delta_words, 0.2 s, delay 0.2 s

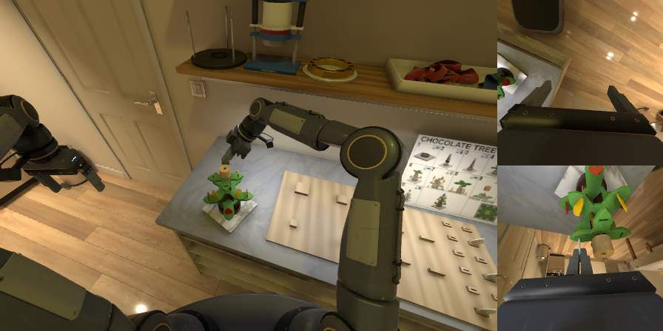R -82 474 501, -58 82 -5, 9 1 -100, 2. L -473 423 334, 0 100 0, -100 0 -3, 110. Base. Camera 1586, 0 71 70, 100 0 0

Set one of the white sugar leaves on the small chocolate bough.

R left 1 down 1 near 1 open 3 L right 0 B500500500
